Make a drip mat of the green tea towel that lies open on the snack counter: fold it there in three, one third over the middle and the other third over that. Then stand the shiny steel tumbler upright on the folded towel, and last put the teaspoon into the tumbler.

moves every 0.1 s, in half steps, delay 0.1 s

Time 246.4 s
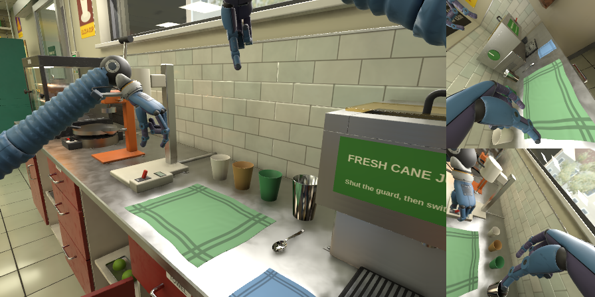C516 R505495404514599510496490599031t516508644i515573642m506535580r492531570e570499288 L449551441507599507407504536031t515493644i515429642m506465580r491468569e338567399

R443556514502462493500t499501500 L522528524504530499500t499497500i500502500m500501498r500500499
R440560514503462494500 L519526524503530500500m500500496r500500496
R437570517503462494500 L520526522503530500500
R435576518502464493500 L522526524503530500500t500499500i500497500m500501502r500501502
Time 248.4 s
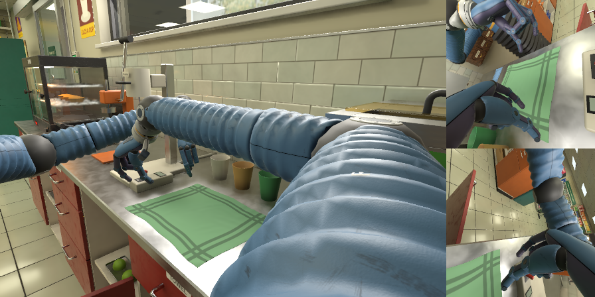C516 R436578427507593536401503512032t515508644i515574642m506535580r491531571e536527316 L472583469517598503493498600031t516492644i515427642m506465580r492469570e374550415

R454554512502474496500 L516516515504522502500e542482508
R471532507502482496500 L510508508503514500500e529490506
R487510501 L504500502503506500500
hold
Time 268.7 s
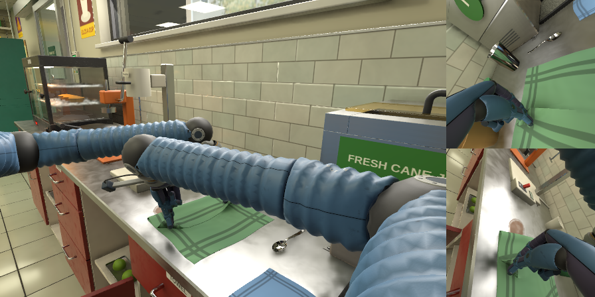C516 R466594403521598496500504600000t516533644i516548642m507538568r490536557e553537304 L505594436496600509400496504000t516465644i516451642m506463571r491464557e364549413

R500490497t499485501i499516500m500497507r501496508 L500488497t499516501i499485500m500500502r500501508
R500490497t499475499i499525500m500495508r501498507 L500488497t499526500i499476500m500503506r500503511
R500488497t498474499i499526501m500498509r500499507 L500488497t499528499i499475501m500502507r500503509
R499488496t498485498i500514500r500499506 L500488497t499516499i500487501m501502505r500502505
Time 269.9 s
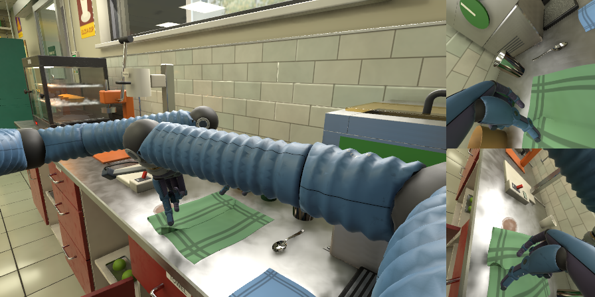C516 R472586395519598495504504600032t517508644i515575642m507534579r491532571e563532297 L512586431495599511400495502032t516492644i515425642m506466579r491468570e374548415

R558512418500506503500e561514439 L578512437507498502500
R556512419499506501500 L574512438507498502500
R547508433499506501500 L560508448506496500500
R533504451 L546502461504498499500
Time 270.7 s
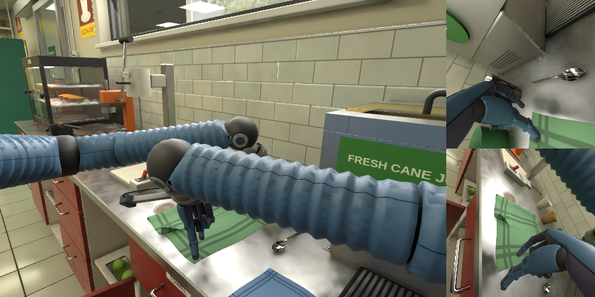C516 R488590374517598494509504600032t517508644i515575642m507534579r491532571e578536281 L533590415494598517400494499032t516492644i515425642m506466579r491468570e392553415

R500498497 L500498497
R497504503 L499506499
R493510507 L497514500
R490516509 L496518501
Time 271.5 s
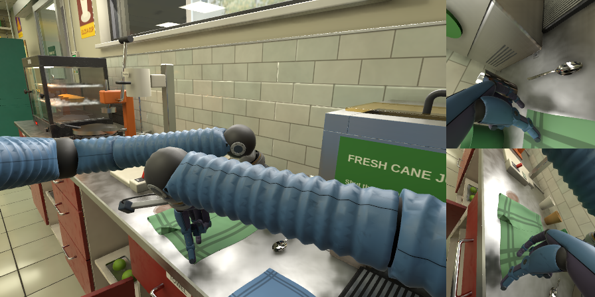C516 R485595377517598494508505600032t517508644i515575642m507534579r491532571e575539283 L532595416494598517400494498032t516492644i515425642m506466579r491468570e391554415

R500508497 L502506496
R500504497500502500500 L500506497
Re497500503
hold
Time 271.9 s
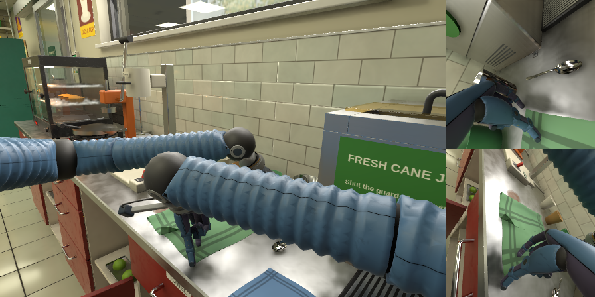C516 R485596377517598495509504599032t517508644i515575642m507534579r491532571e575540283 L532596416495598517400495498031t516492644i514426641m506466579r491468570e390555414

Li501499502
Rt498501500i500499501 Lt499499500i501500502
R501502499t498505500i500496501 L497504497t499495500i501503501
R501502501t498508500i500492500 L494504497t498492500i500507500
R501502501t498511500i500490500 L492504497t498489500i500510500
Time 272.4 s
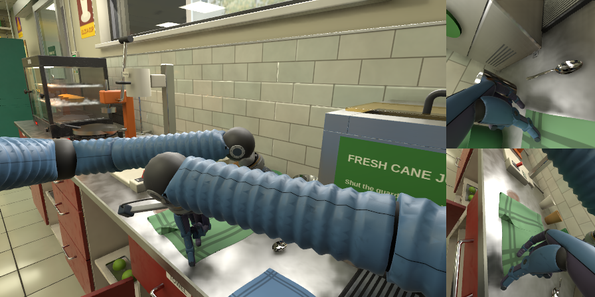C516 R485596377517598495509503600029t517510644i515573642m507534579r491532571e575539284 L532596416495598517400496498029t516490644i515426642m506466579r491468570e390555414

R501502501t498512500i500488500 L492504497t499488500i501512500
R501502501t498512500i500489501m500499502 L492502497t499488500i501511500
R500502500t498501500i501498500 L492502497t499494500
R500502500t499516500i502486495m500499499r500500498 L493502498t499485500i501513496m501501499r500500499
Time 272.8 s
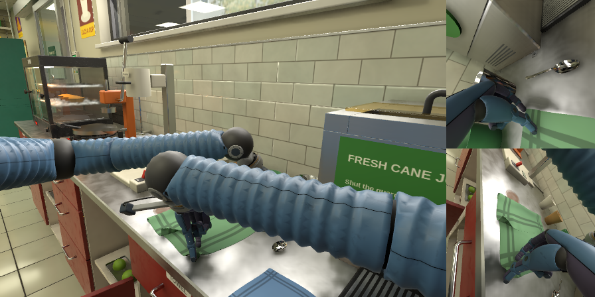C516 R486596379517598495509504599013t516521645i514562643m507536579r491532571e575539284 L531596416495598517400495498012t516478644i515438642m506465579r491468570e389555414

R500502500t500533498i504472488m500499496r500500496 L493502498t501469498i503525489m501500496r500500496
R501500501t502545494i505465483m500500496 L493502498t502456494i504533483
R503500503t502539492i503476487m500500496r500500496 L494502497t502461492i503525487m500500496r500500496
R501500504t501534493i503480490m500500496r500501496 L494504497t501467493i502521490r500499496
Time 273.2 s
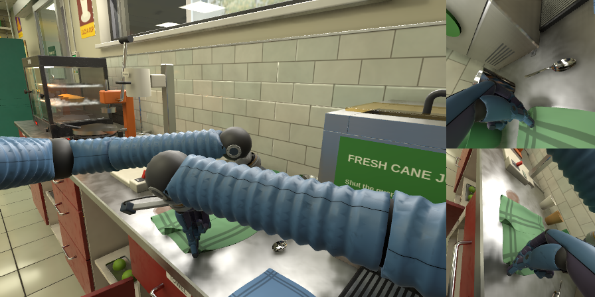C516 R486596379517598494509504599000t516533645i516546636m506537577r491532567e574539284 L529596416494598517400494498000t516467645i517451637m506464578r491468566e388554414

R501500504t501528495i502483493 L494504497t501470494i502519491m501500496
R501500504t500521497i501487496m501500496r500501497 L493502498t501476496i501518493m501500496r500499497
Rt500513498i499492498r500501497 L493502498t501484498i501513496r500499497
R500500503t500508499i496497499m501500496r500501497 L493502498t501489499i501509498r500499497
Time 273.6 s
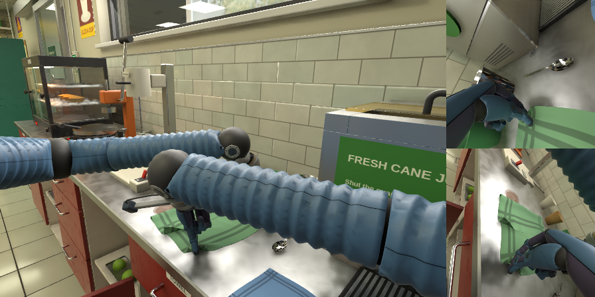C516 R486597380517598494509505599000t515535645i519546639m506538574r491533562e574539285 L528596416494598517400494499000t515465644i515450639m506463576r491467562e387554414

R500498503t500505499i499498500r500501497 L493502498t501492499i502506499r500499497
Rt500504499i500499500m500500496r500501497 Lt500495500i500504500m500500496r500499497
R501498499t499502500i499500501r499501499 Lt499497500i500503500r500498499
Ri499500501m500499497r500500501 Lt499498500i500502500r500499501
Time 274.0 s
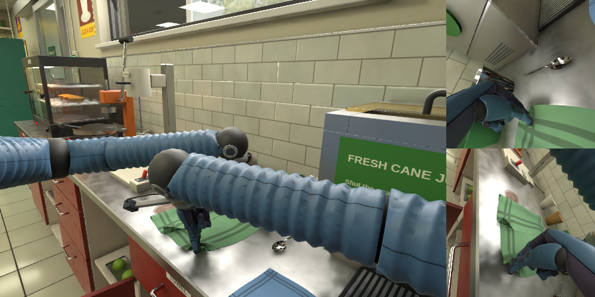C516 R486597381517598494509505599000t516534644i516547640m506539573r491534558e574539285 L527596416494598517400494499000t516465644i516449641m506462575r491466558e386554414

Rt499501500i499501501m501497499r500499504 Lt499499500m501501497r500501503
Rt499500500m501496500r500499504 Lt499500500i500501500m501502498r500502504
Ri500501500m500497501r500499504 Lm501503499r500502505
Rm500497502r500499504 Lt499501500m500503500r500501504
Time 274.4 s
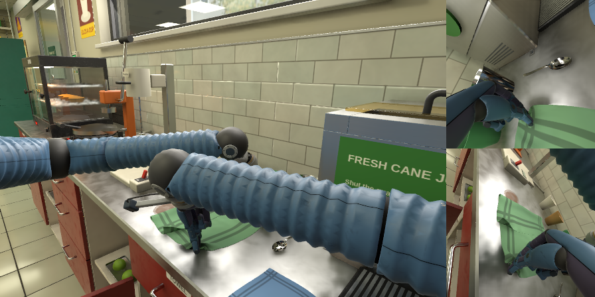C516 R486597381517598494509504599000t516533644i515549641m507537574r491533562e574539285 L527596416494598517400494499000t516466644i516449642m506463574r491467562e386554414

Rt499504499i501498499m500498502r500499504 Lt499496500i500504499m500502501r500501504
R499498499t500517498i502486494m500498500r500500501 L497502497t500483498i502515493m500502500r500500501
R499498501t501532494i504475486m500499498r500501498 L494502497t502468494i504526486m501501497r500499498
R500498503t502540491i505471482m500500496r500501497 L493502498t503459490i506532480m501500496r500499496
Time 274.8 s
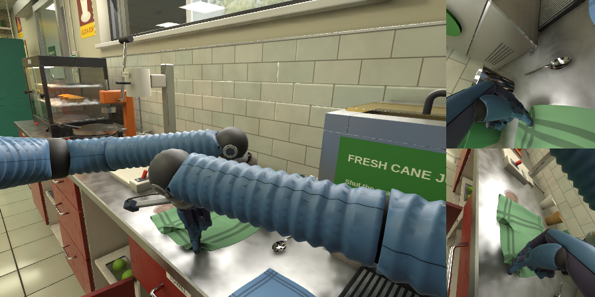C516 R486597382517598494509504599000t516535644i516546640m506536575r491533566e573539286 L527596416494598517400494499000t516465644i515450641m506464575r491467566e386554414

R503498503t502540490i505471482r500501497 L493502498i506532480
R501498501m501500496r500501497 Li506533480m500500496r500499497
Rm501500496r500501497 Lt503460490r500499497
Rt503540489i506469480r500501497 Lr500499497
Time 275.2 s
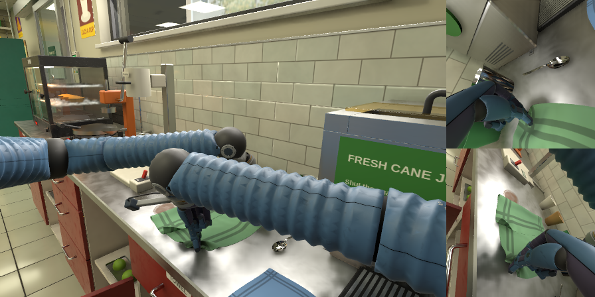C516 R486597382517598494509505599000t516537644i516547641m506537573r491534562e573540286 L526596416494598517400494499000t515464644i515450641m506464574r491466561e385554414

Rm500500496r500501497 Lr500499497
Lm501500496
Ri506468480m500500496 Lr500499499
hold
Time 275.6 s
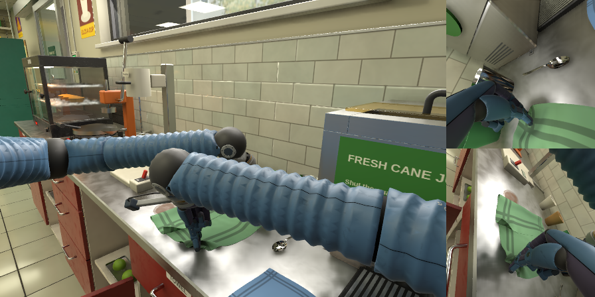C516 R486597382517598494509504599000t516537643i516547641m506538571r491535558e573540286 L526596416494598517400494499000t515464644i515450641m506463574r491464558e385554414

Rt503540490
R500494497500496500500 L499498496500504500500
R501484499503482497500i506467480 L496488496499518501500
R501474501504468496500e515476489 L490476495499532501500
R500464503504464496500t502531493i505473485m500500496r500501499 L487464498499538501500t502464492i505530483
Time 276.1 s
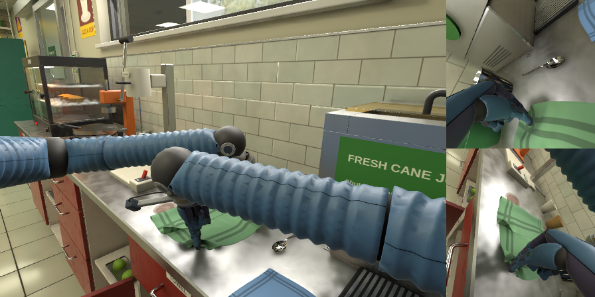C516 R486594383519598498497503600000t516538644i515547641m506538571r491535558e575537284 L526595416496598517401494511000t515464644i515450641m506463574r491464558e384553415

R495460507504462496500t501523495i504479489 L486458502499538501500t502470494i504525487r500499499
R491456511506462495500t500521496i503480490 L483456511499538501500t502466492i505528484
R488460514504466496500t501524496i504479490 L481460512497534503500t503462491i505532481
R491476508503480497500t502529495i505475487 L488472508497520500500t502460490i505533480
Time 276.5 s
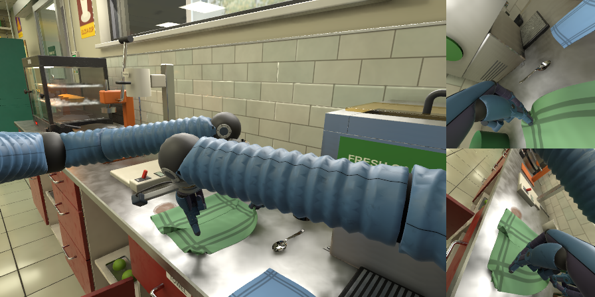C516 R485586386523597506471501596000t516537643i518547642m506538569r491536557e577531283 L522587418499599517407493537000t516465644i515450641m506463574r491463557e382550416

R496490501t502533493i503472484m501499497 L496488501t502463492i505530483
R500496497501498501500t502536491i505468481 Lt502472495i504524488
Rt503540489i507466478 Lt500481498i502517493r500500499
Rt502535490i506470481m500500497r500501499 Lt500482497i502516493
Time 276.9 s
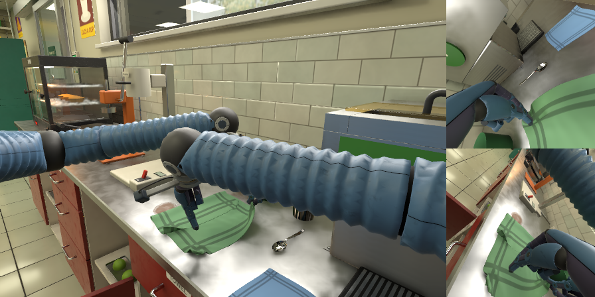C516 R484585387522597508467500594000t516538644i515547642m507538568r491536557e577530283 L522586418500599516409494540000t515464644i514450641m506463573r491463557e381549416

Rt501526494i504477487m500501497r500501497 Li503516493r500500501
Rt501516496i503484492
Rt501512498i502489495m500500498 Lt501481498i503516493
Rt500498500i500501498m500499502r500498503 Lm500500496
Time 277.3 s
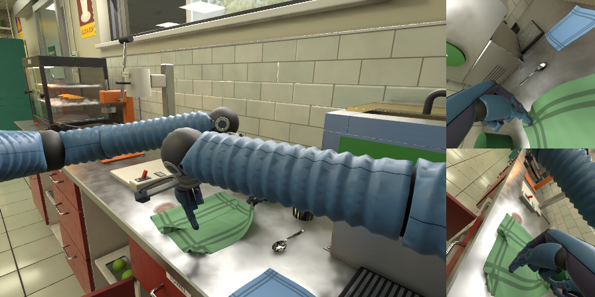C516 R484585387522597508467500594000t517538643i517548642m506539567r491537555e577530283 L522585418500599516408494540000t516465644i515450641m506463573r491463558e381549416

Rt499478501i498519501m500498506r500496509 Lr500501500
Rt498467500i498528502m500497509r500495514
Ri499526502
Ri500513500r500499507
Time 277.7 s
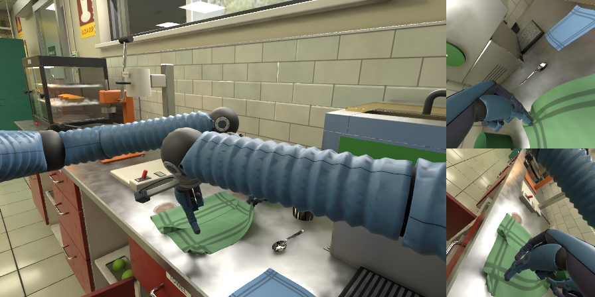C516 R484585387522597508467500594029t516511644i514574644m506536575r491531568e577530283 L522586418500599516408494540000t516465644i515450641m506463573r491464558e381549416

Ri500502500m500500503
Ri500499499m500500503
Rt500499500 Lm500500496
Rt499500500i500499500m500499502
R500496497500502500500t499501500i500499500
R500500494499510501500
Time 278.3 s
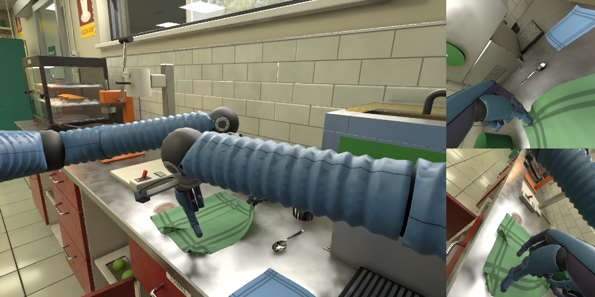C516 R484585387522597508467500595035t515506644i515576643m506535579r491531570e577530283 L522586418500599516408494540000t516465644i515450641m506463572r491464558e381549416

R502504490497518503500t500502500m500499501e491506508 Lm501500496
R503508489497526503500i500499500e490510509
R505508487497532503500e490510512
R503512486497534506500t499501501
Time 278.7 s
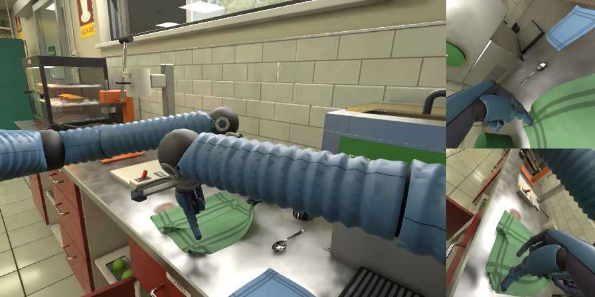C516 R485587385521598503482501598033t516507644i515575643m506535579r491531570e576532284 L522585418500599516408494540000t516465644i515450641m507463571r491464558e381549415

R505512487497534506500
R505508487497534503500
R503510489497530503500t499500500
R502512490499518501500
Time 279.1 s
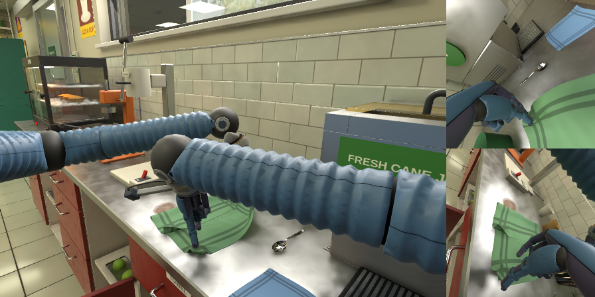C516 R486590383517598495507503600032t515508645i515574643m506535579r491531570e574536286 L522585418500599516408494540000t516465644i515450641m507463571r491464558e381549416

R502512493
R500514494
R499514496
R500514497
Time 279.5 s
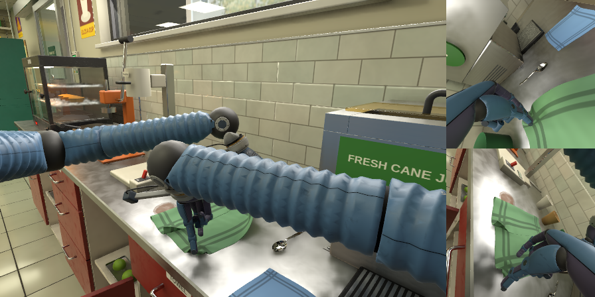C516 R486594382517598494512504599032t515507645i515574643m506535579r491531570e574538286 L522586418500599516408494540000t516465644i515450641m507463571r491464558e381549416

R500512497500500500500e497502503
R500510497e497502503
R500504497e496508501
R500504497e496510501
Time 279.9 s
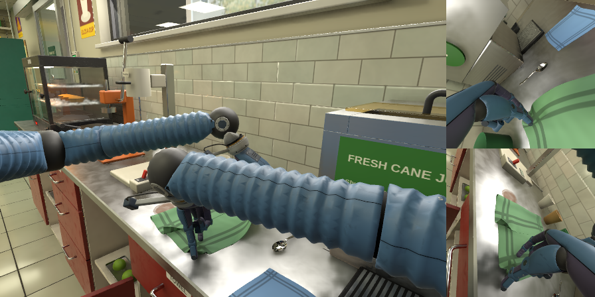C516 R486596382517598494512504599032t515507645i514574642m506535579r491531570e573538286 L522585418500599516408494540000t516465644i515450641m507463571r491464558e381549416

Ri501500500
Rt500501499
hold
Rt500500499i501498500
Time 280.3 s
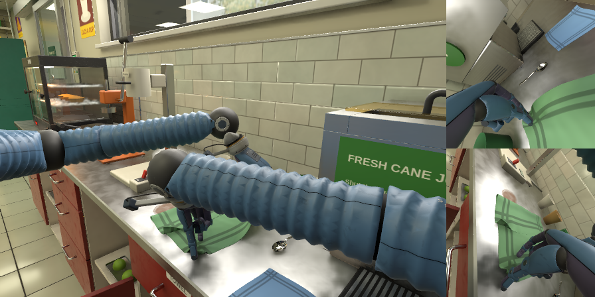C516 R486596382517598495512503599032t515507644i515573642m506535579r491531570e573538286 L522586418500599516408494540000t516465644i515450641m507463571r491464558e381549415

R501502499t499503500i500495500
R500502500t499506501i500492501
R500502503t499510501i500490501
R500502503t499512501i500489501
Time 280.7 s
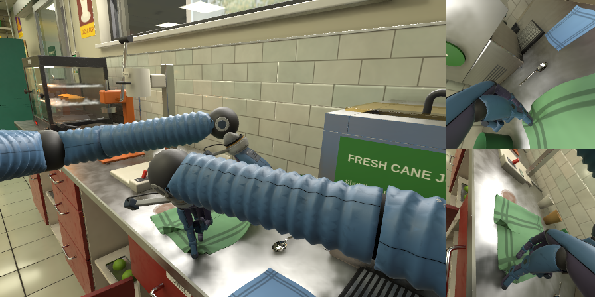C516 R486596383517598495512503599025t516512645i514568642m506535579r491531570e573538286 L522586418500599516408494540000t516465644i515450641m507463571r491464558e381549415

R501502501t499511500i501488500
R501502501t499510500i501494500
R501504501t499510499i501494499
R500502500t499509500i501489496m501499500r500500499
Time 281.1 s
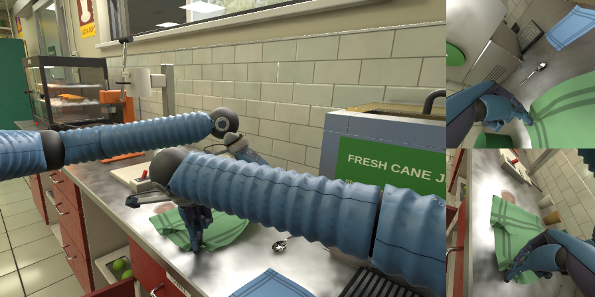C516 R486596384517598494512504599010t516522645i515558642m506535579r491531570e573539287 L522586418500599516408494540000t516465644i515450641m507463571r491464558e381549415

R500502500t500523499i503476490m501499497r500501497
R500500503t502538495i505465482m501500496r500500496 L500496497
R501498504i504474487r500500496
R501500504t501530496i503480490m500500496r500501496
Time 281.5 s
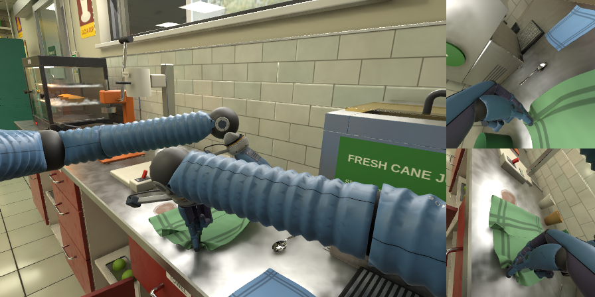C516 R486597385517598494512504599000t516529645i516545638m506536578r491532566e572539287 L522585418500599516408494540000t516465644i515450641m507463571r491464558e381549415

R504500504t500523498i502485494r500501496
R503498503t500516499i502490497r500501497
Rt500511500i501494499m501500496r500501497
Rt500507499i501496499r500501497
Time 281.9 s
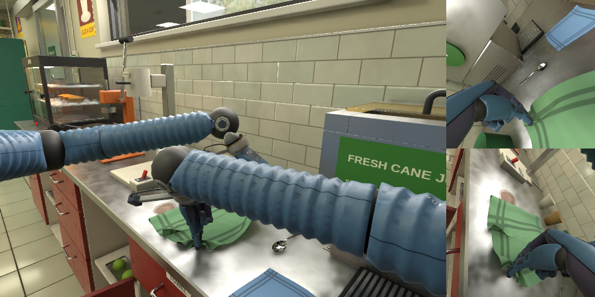C516 R486597386517598494512504599000t516529645i516546640m506536577r491533562e572539288 L522586418500599516408494540000t516465644i515450641m507463571r491464558e381549415

Rt500504500i500498500r500501497
Rt499503499i500499500r500502498
Rt499502500i500500501m500500496r500501501
Rr500499503
Rm500499497r500498504
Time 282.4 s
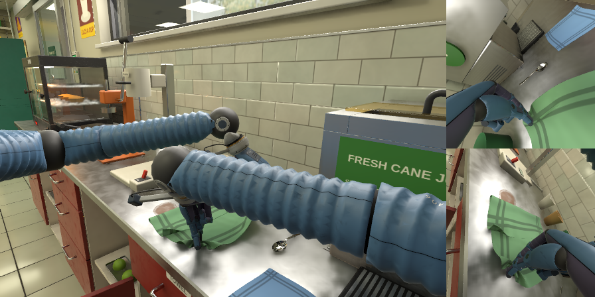C516 R486597386517598494512504599000t516528644i516546641m506537576r491535560e572539288 L522586418500599516408494540000t516465644i515450641m507463571r491464558e381549415

Rt499506500i500496499m501498499r500498504
R500500500t500519499i502485493m501498498
R500500503t501533495i504474485m501499497r500500499
R500498503t502543492i506469479m500500496r500501497
